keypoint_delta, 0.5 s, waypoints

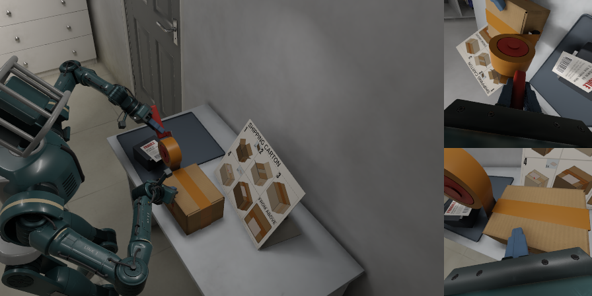R -122 1187 990, 38 66 65, 87 -1 -50, 0. L -188 1082 1202, 74 65 -17, -43 65 62, 22. Base. Camera 1327, 4 70 72, 100 -5 0

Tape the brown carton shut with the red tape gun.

R501506500498503499498503499 L468475545523467470502491501 B500500500
